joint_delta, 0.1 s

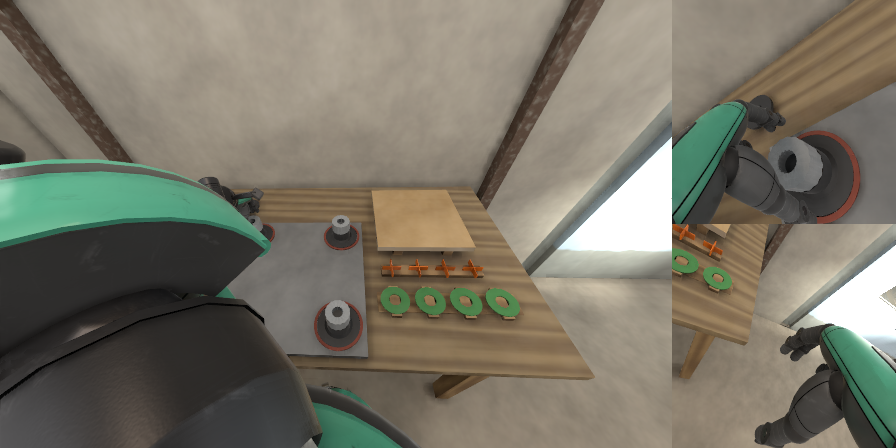R joints 27 107 -39 126 93 -32 3, 401 -337 217, 1 1 -100, 91 42 1, 84, tips 15 -3 124, 24 96 125, 6 96 125, -10 40 66, -22 39 59. L joints 73 115 -109 101 45 -27 72, 255 666 78, 0 0 -100, -66 -76 0, 96, tips 15 12 123, 23 -104 125, 6 -105 125, -10 -40 65, -21 -39 59. Torso joints 309. Base. Head 45 42. Camera 86 59 590, 48 53 -70, 71 -71 -4

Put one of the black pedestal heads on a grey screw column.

R500500500500500500500501t500500500i500500500m500501500r500500499l500500500 L472528554525555485446500t500501500i500499500m500499500r500500500l500500500 B500500500
